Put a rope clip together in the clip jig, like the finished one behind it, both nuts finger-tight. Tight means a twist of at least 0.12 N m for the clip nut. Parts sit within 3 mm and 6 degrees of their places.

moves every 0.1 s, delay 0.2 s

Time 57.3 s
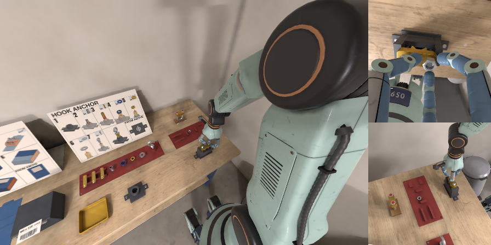C549 R533644339500600501598500522027t500478647i519511646m481510647e538514284

R500500500500446500500
R500500500500444500500
R500500500500445500500
R500500500500445500500
R500500500500445500500
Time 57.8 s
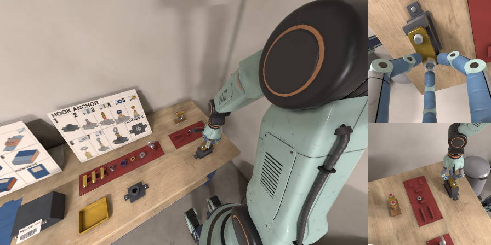C549 R533643339500600500530500595028t500478647i519511647m481511647e538514284

R500500500499445500500
R500500500499445500500
R500500501500446500500
R500500500500446500500
R500501500500445500500
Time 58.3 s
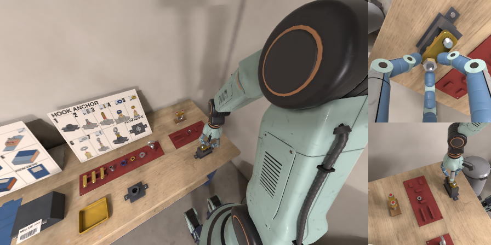C549 R533643339500600499432500574028t500478647i519511647m481511647e538514284

R500501500500444500500
R500500500500446500500
R500500500500446500500
R500500500500446500500
R500500500500449500500
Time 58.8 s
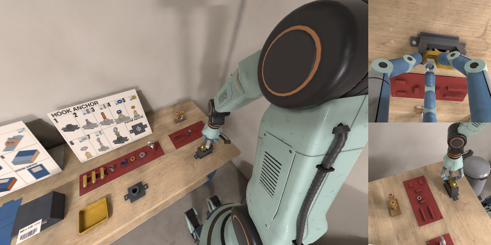C549 R533644339500600500405500469028t500478647i519511647m481511647e538514284

R500500500500468500500
hold
hold
hold
Rt500505500i496498500m505497500
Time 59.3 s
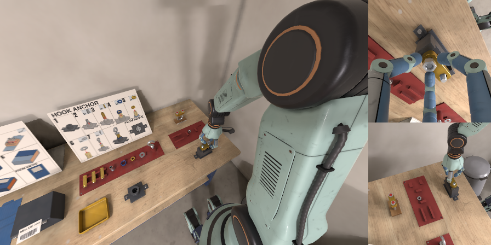C549 R533644339500600500439500421028t500478647i519511647m481511647e538514285

R500499500501501500500
Rt500505500i496498500m505497500
R500500500500503500500t500502499i498499499m502498499
R500500500500516500500t500506498i493496497m507495497
R500500500500531500500t500509496i489494494m511493494
R500500499500543500500
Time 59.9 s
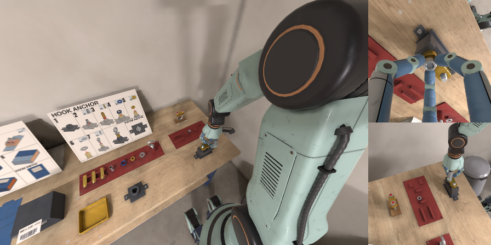C549 R533644339500600500437500423018t500483647i515509647m486509647e538514284

R500500499500551500500t500508496i489494495
R500500500500554500500t500509496i488494494m512493493
R500500500500556500500t500510495i487493493m513492492
R500500500500554500500t500511495i486492492m514492492
R500500500500554500500
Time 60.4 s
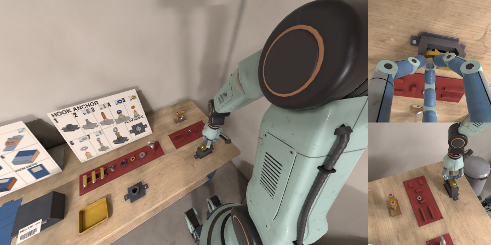C549 R533644339501600500400501504014t500485646i514508646m487508646e538514284

R500500500500555500500i486493492m513492492
R500500500500555500500
R500500500500555500500
R500500500500555500500
R500500500500555500500
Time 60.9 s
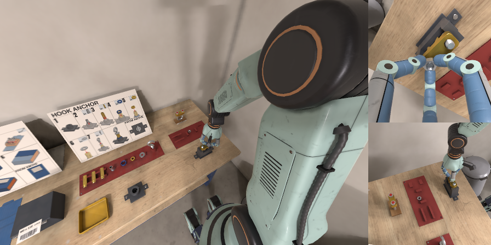C549 R533644339501600500453501588014t500485646i514507646m488508646e538514284

R500500500501554500500
R500500500501555500500
R500500500500555500500
R500500500500555500500
R500499500500556500500
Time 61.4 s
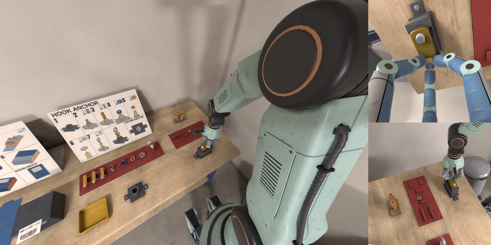C549 R533644339500600500543500590014t500485646i514507646m488508646e538514284

R500499500500555500500
R500499501500556500500
R500500500500556500500
R500500500501556500500
R500500500501555500500m512491493
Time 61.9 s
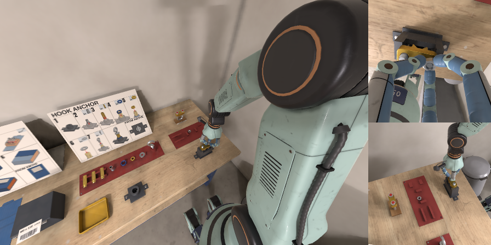C548 R534645339500600499600500498014t500485646i514507646m488508646e539515285

R500499500500554500500
R500499500500555500500
R500500500500551500500
R500500500500531500500
R500500500500511500500
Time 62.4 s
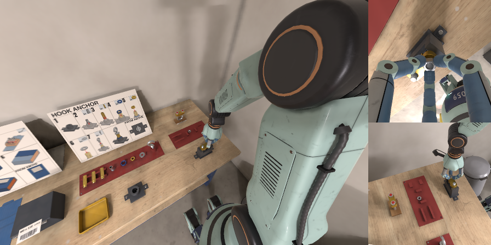C549 R533644339500600500549500413014t500485646i513508645m487507646e538514284

hold
hold
R500499500500499500500t500508496i490494495m510494495
R500499500499496500500t500503499i497498499m504498499
R500500500500483500500t500499500i501500500m499500500
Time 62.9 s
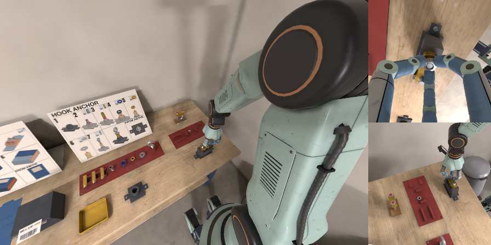C549 R533644339500600500532500405014t500485646i513508645m487507646e538514284

R501500500500469500500t500497500i503501500m498501500
R501500500500456500500t500495500i504502500m496503500
R500500500500449500500
R500500500500446500500i501501500
R500500500500445500500t500498500i501501500
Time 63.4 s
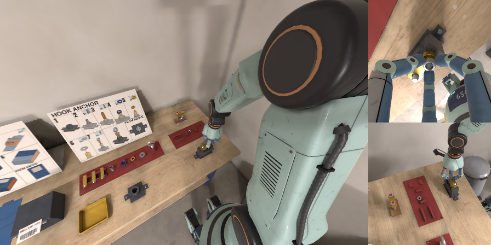C549 R533644339500600500575500434022t500481646i516509646m483509647e538514284

R500500500500445500500i501501501m499501500
R500500500500444500500i502501501
R500500500500445500500
R500500500500445500500
R500500500500445500500i501500500
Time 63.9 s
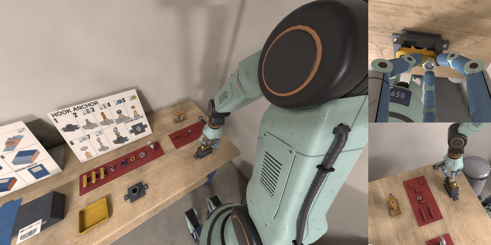C549 R533644339500600500598500522027t500478646i518511647m482511647e538514284

R500500500500445500500
R500500500500445500500
R500500500500444500500
R500500500500445500500
R500500500500446500500
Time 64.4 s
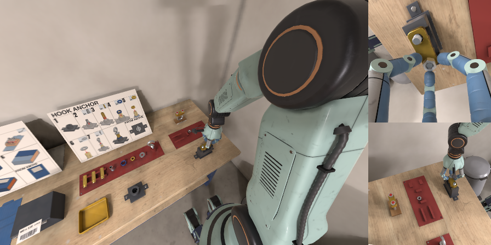C549 R533644339500600500530500595028t500478646i519511647m481511647e538514284

R500500500500446500500
R500500500500444500500
R500500500500444500500
R500500500500445500500
R500500500500446499500
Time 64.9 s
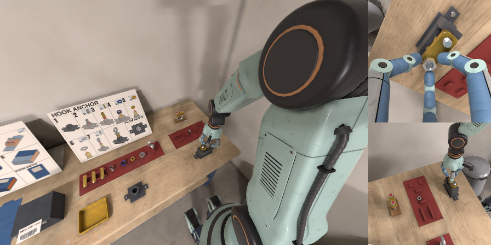C549 R533644339500600501425499566028t500478646i519511647m481511647e538514284

R500499500500446499500
R499499500500445500500
R500500500500445500500
R500500501500444500500
R500500501500448500500
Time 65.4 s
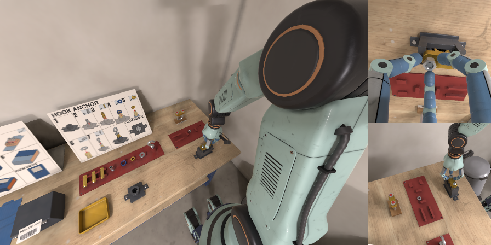C549 R533644339500600500402500480028t500478646i519511647m481511647e538514284

R500500500500469500500
R500500500500489500500
hold
hold
R500500499500501500500t500505500i495497500m505497500
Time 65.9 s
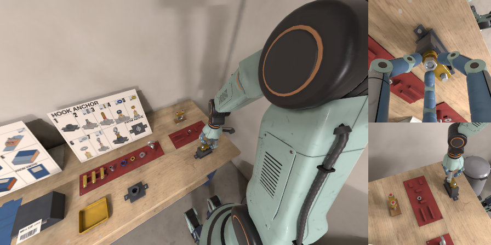C549 R533644339500600500439500421028t500478646i519511647m481511647e538514284

hold
R500500500500502500500t500505500m505497500
R500500500500504500500t500502500i497499499m503498499
R500500500500516500500t500505498i493496496m508496496
R500500500500530500500t500509496i487493493m513493493
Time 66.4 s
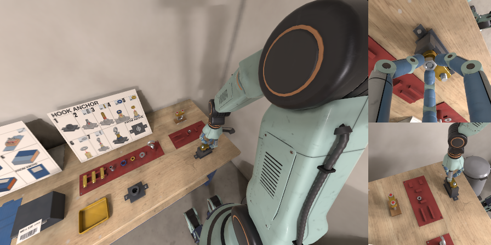C549 R533644339500600500438500422018t500483647i515509647m485508647e538514284

R500500500500543500500t500512494i485492492m515491491
R500500500500551500500t500511495m513491492
R500500500500554500500
R500500500500555500500t500510495
R500500500500556500500
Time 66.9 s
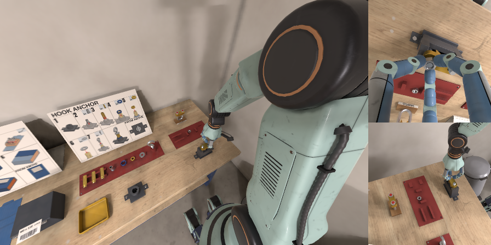C549 R533644339500600500402500482014t500485646i513507646m488508646e538514284

R500500500500555500500
R500500500500555500500
R500500500500555500500
R500500500500555500500
R500500500500555501500
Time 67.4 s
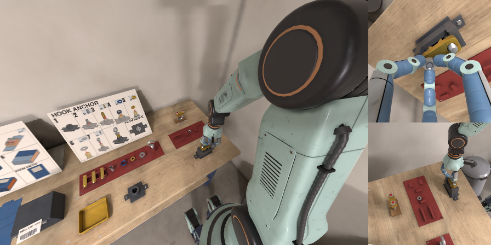C549 R533644339500600500435500576014t500485646i513507646m487507646e538514284

R500500500500555501500
R500500500500555500500
R500500500500555500500
R500500500500555500500
R501500500500555500500
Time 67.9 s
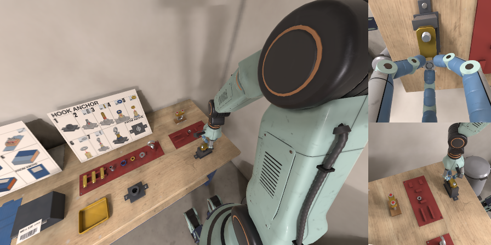C549 R533644339500600500523500597014t500485646i513507646m488507646e538514284

R500500500500556500500
R500500500500556500500
R500500500500555500500
R500500500500554500500
R500499500500556500500
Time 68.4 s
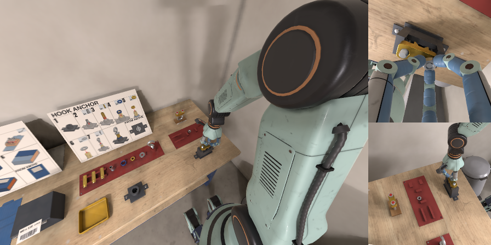C549 R533644339500600500596500528014t500485646i513507646m487507646e538514285

R500500500501556500500
R500500500501556500500
R500500500500555500500
R500500500500551500500
R499499500500531500500
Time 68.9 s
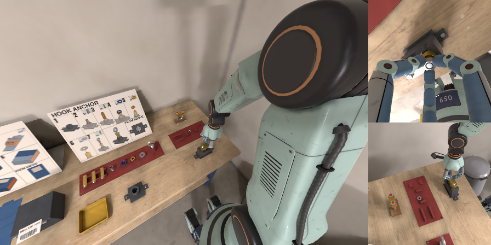C549 R533644339500600500565500424014t500485646i513507646m487507646e538514285

R499499500500512500500
R500500500
hold
Rt500508496i490494495m510494495
R500500500500499500500t500503499i497498499m503498499
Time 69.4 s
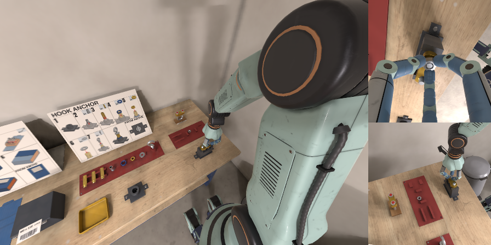C549 R533644339500600500531500405014t500485646i513507646m487507646e538514285

R500500500500496500500t500499500i501501500m499501500
R500500500500484500500t500497500i503502500m497502500
R500500500500469500500t500495500i504502500m496502500
R500500500500456500500
R500500500500448500500m497502500
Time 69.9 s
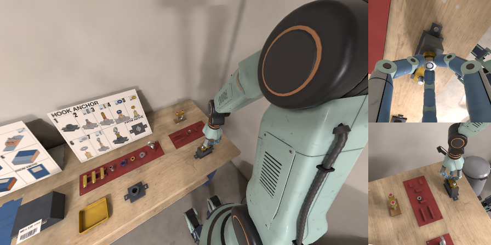C549 R533644339500600500542500409018t500483646i515509646m486508646e538514284

R500500500500446500500i502501500
R500499500500445500500t500499500m498501500
R500499500500445500500m499501500
R500500500500446500500
R500501500500445500500
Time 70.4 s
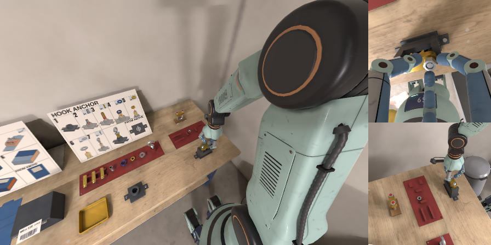C549 R533644339500600500600500491027t500479646i519510646m481511646e538514284

R501500500500445500500
R501500500500445500500
R500500500500445500500
R500500500500445500500
R500500500500445500500
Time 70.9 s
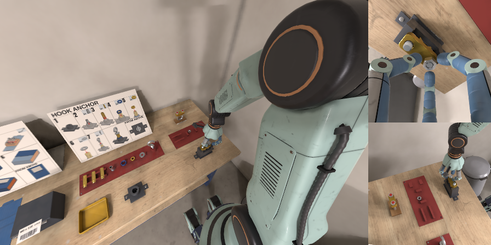C549 R534644339500600500566500575027t500478646i519511646m481511646e538514284

R500500500500445499500
R500500500500446499500
R499500500500445500500
R500500500499445500500
R500500500500444500500
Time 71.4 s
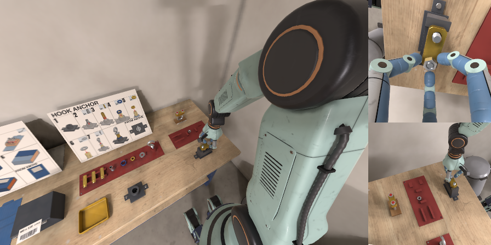C549 R533644339500600501459499591027t500478646i519511646m481511646e538514284

R500500501500444500500
R500500500500445500500
R500500499500445500500
R500500499500444500500
R500500500500446500500
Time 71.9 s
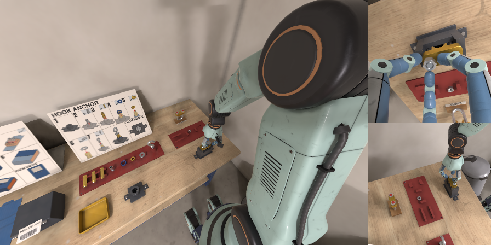C549 R533644339500600500402500521027t500478646i519511646m481511646e538514284

R500500500500445500500
R500499500500449500500
R500499500500468500500
R500500500501489500500
hold
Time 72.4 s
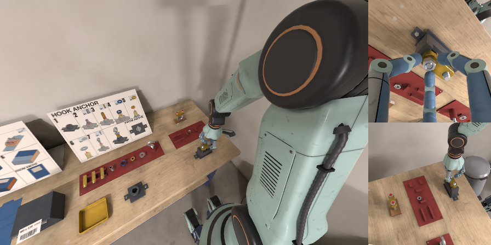C549 R533644339499600500431499428027t500478646i519511646m481511646e538514284

R500500500500500500500
hold
Rt500504500i496498500m504498500
hold
R500500500500501499500t500504500m504498500
Rm501499500
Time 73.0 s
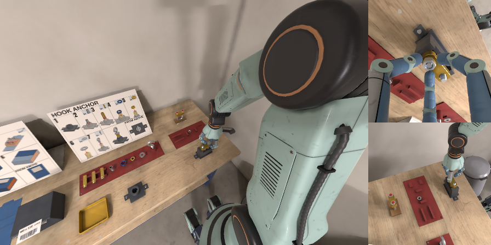C549 R533644339499600500439500421022t500481646i517509646m483510646e538514284

R500500500500504500500t500503499i496498498m504497498
R500500500500517500500t500502500i498499500m502498500
R500501500500531500500t500504499i495497498m505497498
R500501500500543500500t500508497i490495495m510494495
R500500500500551500500t500511495i486493492m514492492
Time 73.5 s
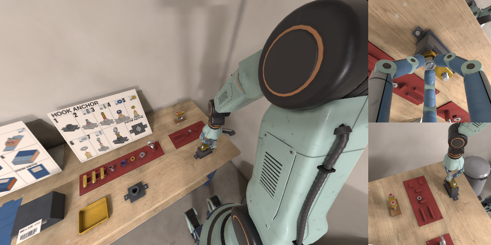C549 R533644339500600500425500434017t500483646i515508646m486508646e538514284

R500500500500554500500
R500500500500555500500
R500500500500555500500
R500499500500555501500m512492493
R500499500500555501500
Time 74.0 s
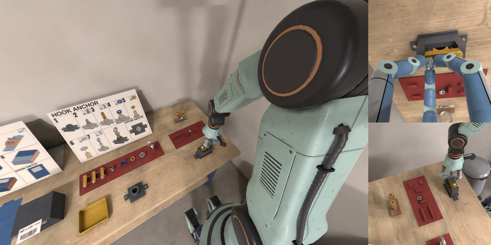C549 R533644339500600500403500525014t500485646i513507645m487508646e538514284

R500500500500554500500
R500500500500555500500
R500500500500555500500
R500500500500555500500
R500500500500555500500
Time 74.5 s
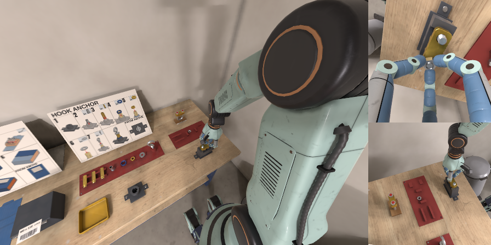C549 R533644339500600500473500596014t500485646i513507645m487508646e538514284

R500500500500554500500
R500500500500551500500
R500500500500532500500
R500500500500511500500
hold
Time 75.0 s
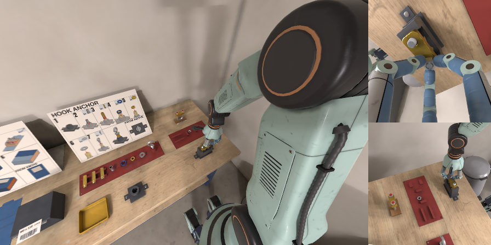C549 R533644339500600500564500577014t500485646i513507645m487508646e538514284

hold
Rt500507496i490495495m509494495
R500499500500499501500t500502499i497498499m503498499
R500499500500496501500t500499500i501501500m499501500
R500500500500490500500t500497500i503502500m497502500
R500500500500472500500t500496500i504502500m497502500
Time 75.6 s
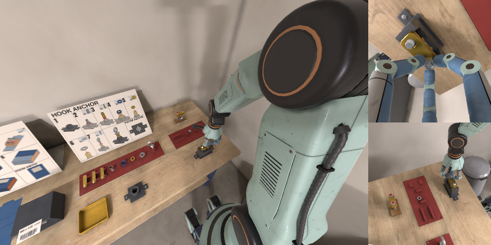C549 R533644339500600500566500575015t500484646i514507646m487508646e538514284

R500500501500455500500
R500500500500447500500t500497500m497502500
R500500500500445500500i501501500
R500500500500444500500i501501500m498501500
R500500500500445500500i501501501
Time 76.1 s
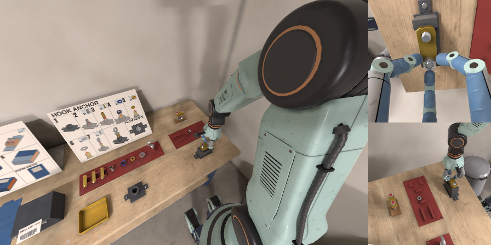C549 R533644339500600500491500600025t500479646i518510646m482510646e538514284

R500500500500445500500i501501501
R500500500500446500500t500499501m499500501
R500500500500446500500
R500500500500448500500
R500500500500468500500
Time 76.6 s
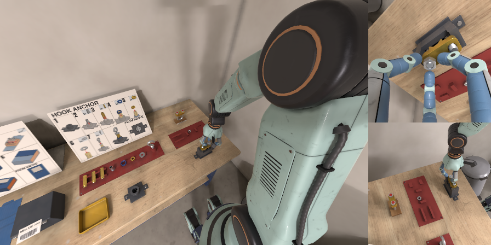C549 R533644339500600500410500543028t500478647i519511647m481511647e538514285

R500500500500489500500
hold
hold
R500500500500501500500t500506500i496497500m505497500
hold
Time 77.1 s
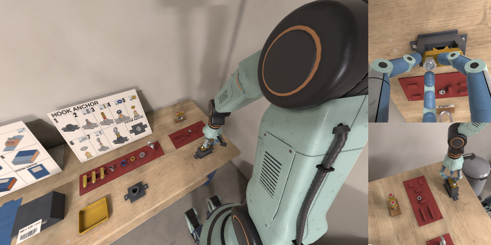C549 R533644339500600500401500515028t500478647i519511647m481511647e538514285

R500500500500502500500t500506500i495497500m505497500
R500500500500504500500t500505500i495498500m505498500
R500500500500515500500t500504498i496498498m505498498
R500500500500528500500t500510495i488493493m513493493
R500500500500541500500t500515491i481490487m519488487
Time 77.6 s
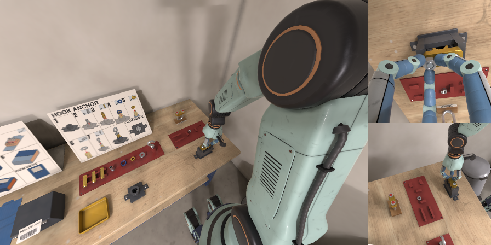C549 R533644339500600500402500521017t500484648i515508647m486508648e538514285

R500500500500551500500t500513493i482491489m516489489
R500500500500554500500t500515492i480490488m518488488
R500499500500555500500t500516491i479489486m520487486
R500499500500554500500i478489486
R500499500500552500500
